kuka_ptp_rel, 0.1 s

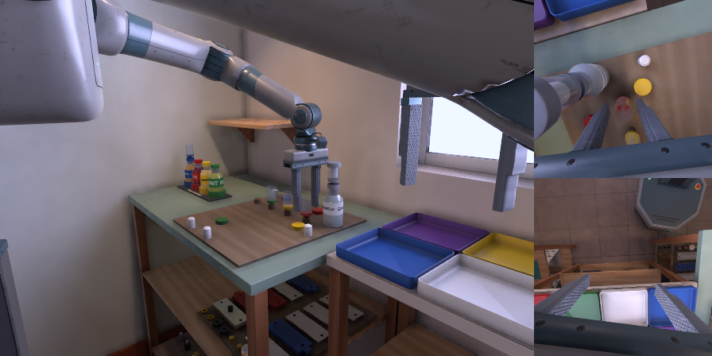R joints 54 51 -46 114 -106 111 -128, 541 -325 252, 0 0 -100, 0 100 0, 128. L joints 83 30 -115 85 85 -61 153, 641 200 65, 0 0 -100, -100 -9 0, 53. Torso joints 838. Base. Camera 133 -619 374, 41 88 -23, 90 -43 -3

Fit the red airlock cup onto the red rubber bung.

L: GRIP(27.0)
